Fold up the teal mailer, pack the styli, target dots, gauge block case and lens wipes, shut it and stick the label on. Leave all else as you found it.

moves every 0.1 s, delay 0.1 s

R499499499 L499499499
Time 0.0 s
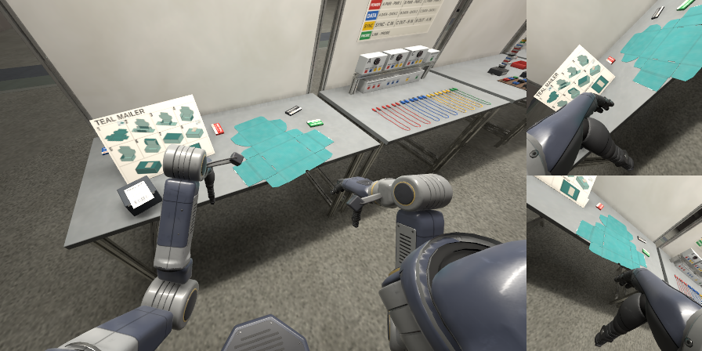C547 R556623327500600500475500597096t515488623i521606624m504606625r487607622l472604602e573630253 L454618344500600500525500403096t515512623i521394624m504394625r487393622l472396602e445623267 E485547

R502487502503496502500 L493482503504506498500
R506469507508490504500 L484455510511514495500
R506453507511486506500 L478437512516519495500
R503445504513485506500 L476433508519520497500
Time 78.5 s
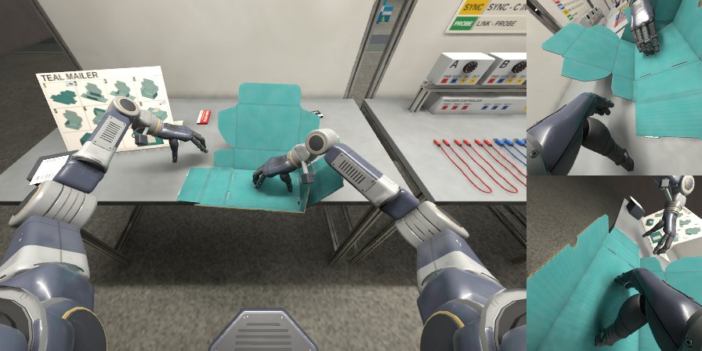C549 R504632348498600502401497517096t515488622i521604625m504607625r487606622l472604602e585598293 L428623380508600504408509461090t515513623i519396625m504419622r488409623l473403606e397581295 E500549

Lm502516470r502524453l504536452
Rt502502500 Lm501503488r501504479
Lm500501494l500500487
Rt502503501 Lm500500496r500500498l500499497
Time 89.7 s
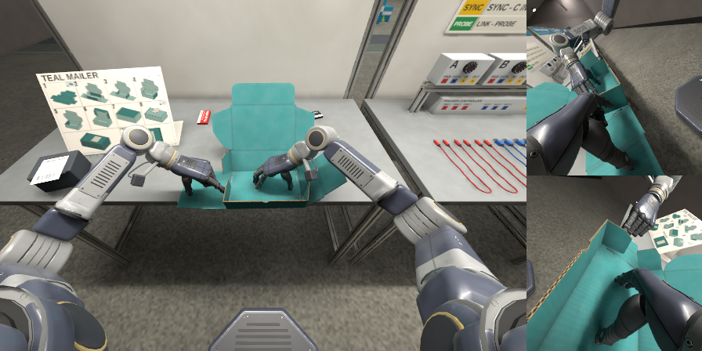C549 R504632349498600501400498509096t516490623i521604625m504606625r487606622l472604602e584596295 L452625339514599499401514503071t515512623i515396624m506456575r490460566l478461560e387594277 E500549

L526503489e503503502
L522503485i500498499
L512501489
Rm501500502 L504500496
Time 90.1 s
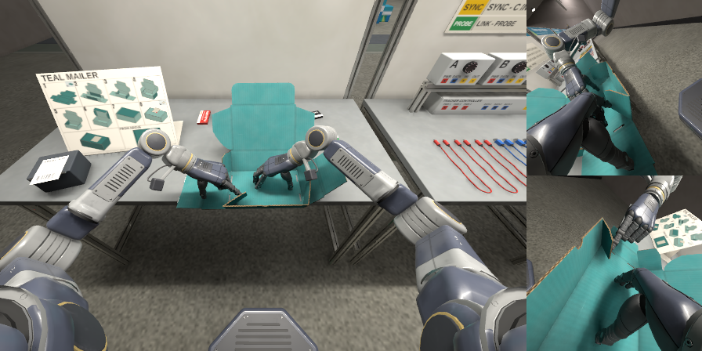C549 R504632349498600501400498508096t515490623i521604625m504606625r487606622l472604602e583596295 L463626335514599500401514503072t515512623i514394623m506456575r490460566l478461560e389596278 E500549

Li501500499
L498500501i501501500
L484498508i501503501
L469497514i501506502
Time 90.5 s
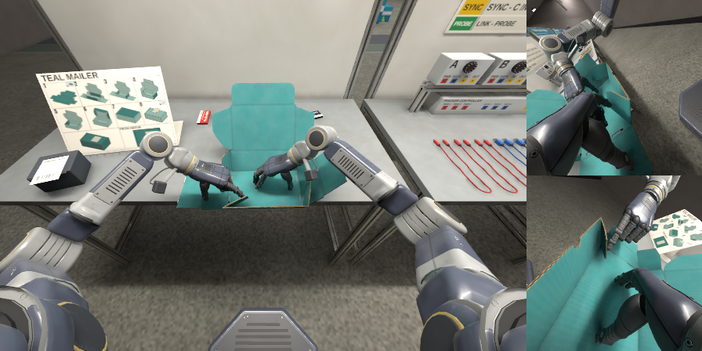C549 R504632349498600502400497509096t516491623i521604625m504606626r487606622l472604602e583596295 L464626334514599500401514503072t515512623i515394623m506456575r490460566l478461560e389596278 E500549

L461498508i501506502
L459500498500499500500i500500501e488497485
L458499492500497500500i500496499e486499477
Rm500499500 L458498488500493498500e487503472
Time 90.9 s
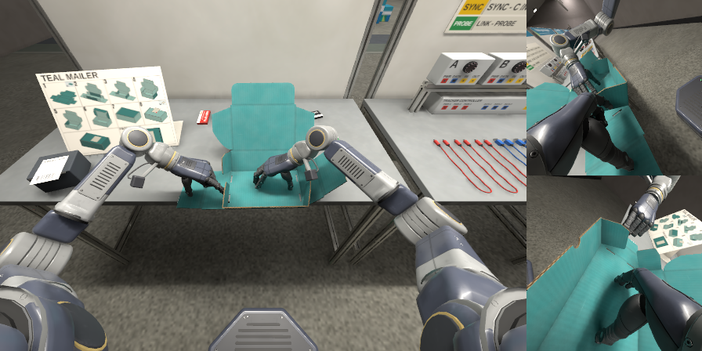C549 R504632349497600502400497509096t516491623i521604625m504606626r487606622l472604602e584596295 L449625337515599500401515502070t515512623i516398625m506456575r490460566l478461560e385595274 E500549

L461500485501489495500i500499499e490511462
L464505481502486491500e496521453
Rm500500501 L469514474504482484500e509536438
L474521467506479478500e527548428
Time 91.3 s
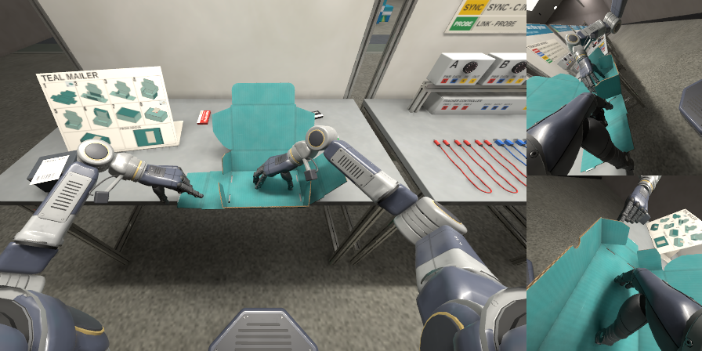C549 R505632349498600501400498509096t516490623i521604625m504606625r487606622l472604602e584596295 L432626331522597504403523487070t515512623i516399625m506456575r490460566l478461560e381600257 E500549

L479524467507478476500e545549432
L483526472507478477500
Rm501500501 L490527482507482482500e561538470
L496527492508486487500e565536496
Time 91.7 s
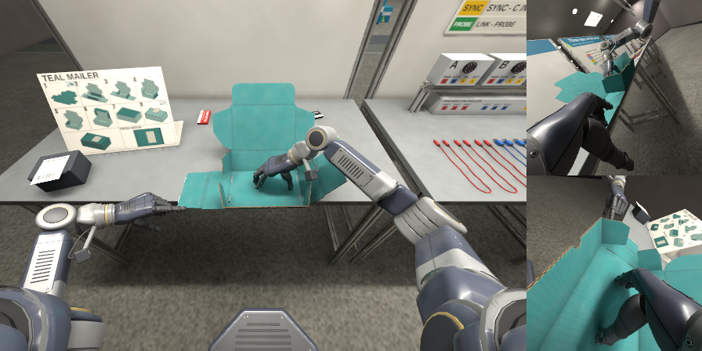C549 R505632350498600502400498508096t515490623i521604625m503606625r487606622l472604602e584596295 L423635319549583526426556463070t515512623i516399625m506456575r490460566l478461560e400621228 E500549

L499529498508487489500e572532516
L501532499508486488500e569523522
Rt500502500m501500501 L503526499505490490500e545511515
L502512499502496496500
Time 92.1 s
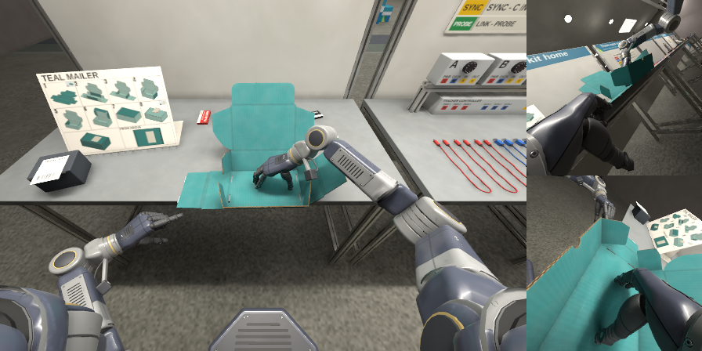C549 R504632350498600501400498509096t516490623i521604625m504606625r487606622l472604602e583596295 L422647318556567549448574457070t515512623i516399625m506456575r490460566l478461560e430634231 E500549

Rm501500501
R500507498499500498500
hold
hold
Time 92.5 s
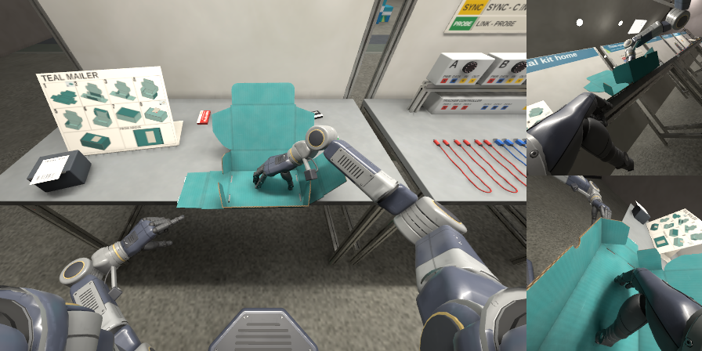C549 R505632350498600502400498509096t516490622i521604625m504607625r487606622l472604602e583596295 L422650318557564552453577457070t515512623i516399625m506456575r490460566l478461560e434635233 E500549

hold
hold
Rm500500502
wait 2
Rm500500501
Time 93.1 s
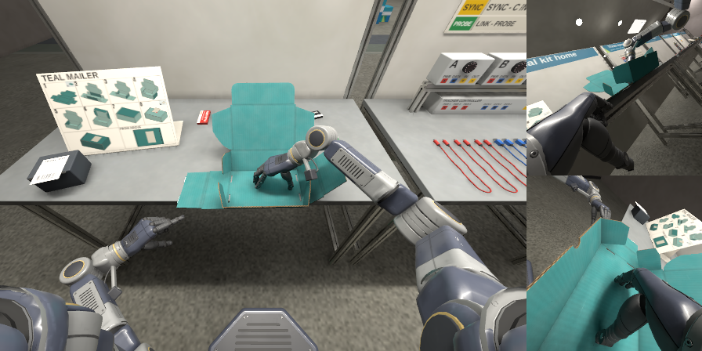C549 R504632350497600502400497509096t515491622i521604625m504606626r487606622l472604602e583596295 L422650318557564552452577457070t515512623i516399625m506456575r490460566l478461560e434635233 E500549

hold
hold
hold
hold
hold
Rm500501500
Rm500501500
Rm500501500
Rm500501500
Rm500500501
Rm500500501
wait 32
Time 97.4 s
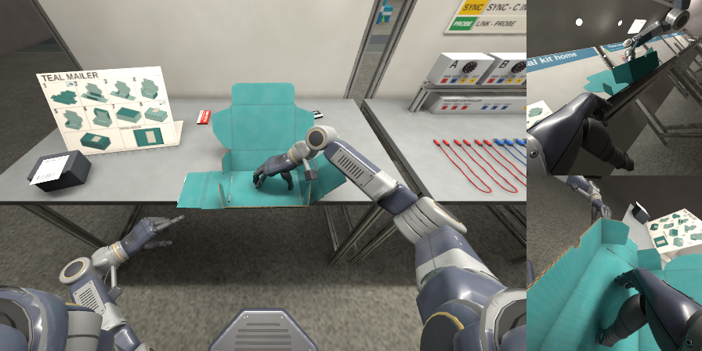C549 R504632350498600501400498509096t515491622i521604625m504606625r487606622l472604602e583596295 L422650318557564552452577457070t515512623i516398625m506456575r490460566l478461560e434635233 E500549

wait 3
Rm499500502
hold
L503500504500499500500
Rm500500501 L509499513500497500500
L511495517500496500500e514501507
L509487515500496500500e513501507
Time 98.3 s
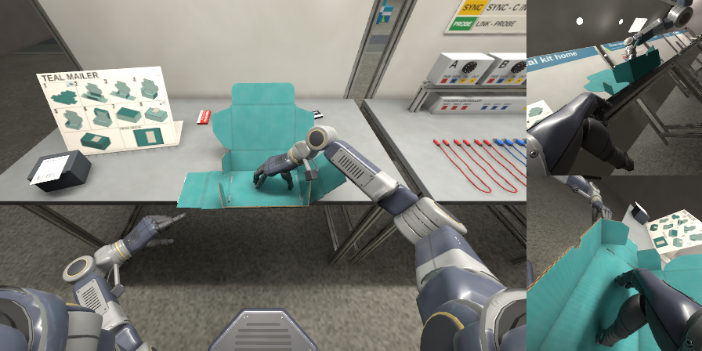C549 R504632350497600502400497509096t515491622i521604625m504606626r487606622l472604602e584596295 L424650321556564553453577456070t515512623i516398625m506456575r490460566l478461560e436635234 E500549

L507478511e504501504
L504469509499502501500e490500502
Rm499500500 L502465511497507504500i500495498e466496502
L502464516495514507500i499494498
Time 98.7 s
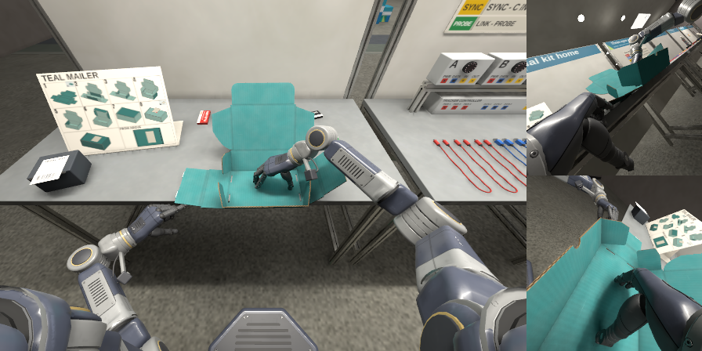C549 R504632350497600502400497509096t515491622i521604625m504606626r487606622l472604602e583596295 L427641326554565553453576454070t515512623i516399625m506456575r490460566l478461560e436635236 E500549

L504467519493519509500i499493497
Rm500500501 L506470522494521509500
R501507498t501502501m500501501 L508473525495523509500i500494498
L510475527496524510500
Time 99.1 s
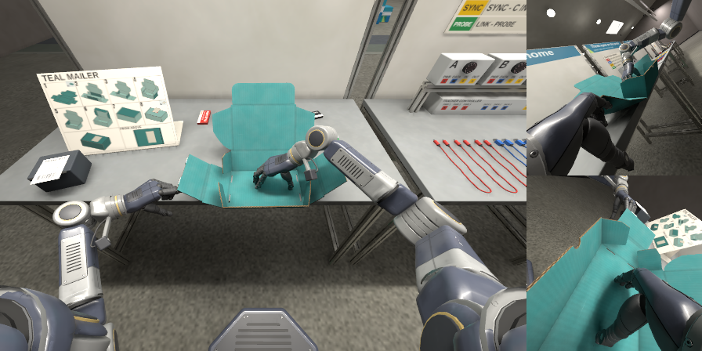C549 R505632350498600502400498509096t515490622i521604625m504606625r487606622l472604602e584596295 L429627333556576532433565463071t515512623i515397625m506456575r490460566l478461560e408627244 E500549

Rm501501500 L515476526497522509500i500493497
L522479522498517508500
L529484517499514506500e495474538
Rm500501501 L533489514500512505500e501480533
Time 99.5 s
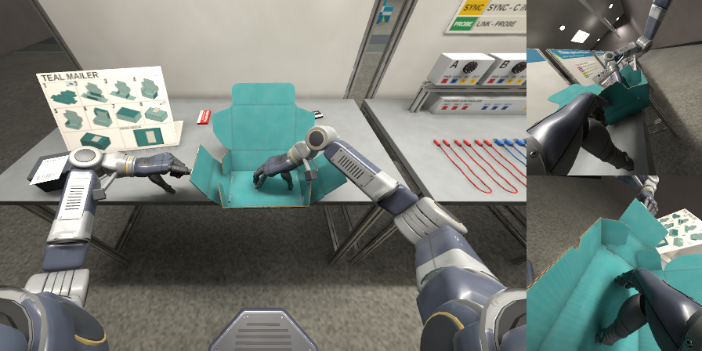C549 R505632349498600501400498509096t516490623i521604625m504606625r487606622l472604602e584596295 L436617343552585509416553485072t515512623i515395624m506456575r490460566l478461560e393610267 E500549

L536492512500509507500e505484529
L539495509500506511500e507485526
Rt501501500 L541498505500503516500e507484524
L542500502500501521500e506480524
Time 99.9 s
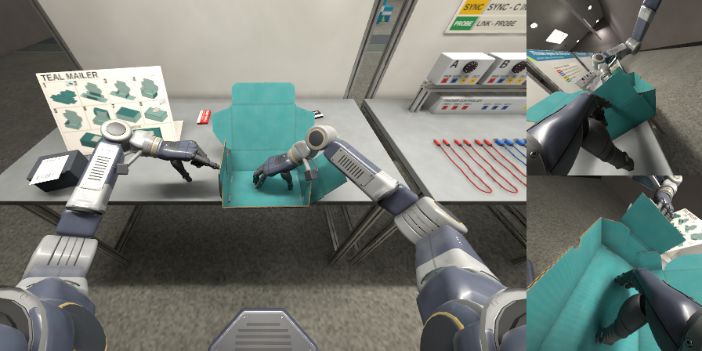C549 R505632349498600501400498509096t515491623i521604625m504606625r487606622l472604602e584596295 L451613349542591501409542498072t515512623i515395624m506456575r490460566l478461560e395602280 E500549

L533501501500500518500
L516501500500500509500
Rt501502500m501501501 Li500493497
Rt501502501
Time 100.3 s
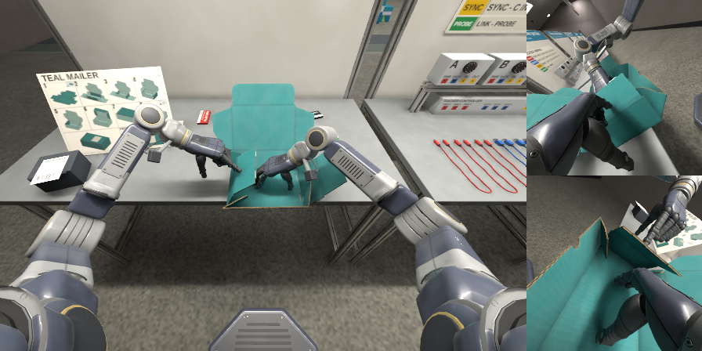C549 R505632349498600502400498509096t515491623i521604625m504606625r487606622l472604602e584596295 L462613349520598500402520499071t515512623i515396624m506456575r490460566l478461560e397595288 E500549

Li500492497
hold
L488500499500499493500i500493497
Rt501501500 L465500498501499481500
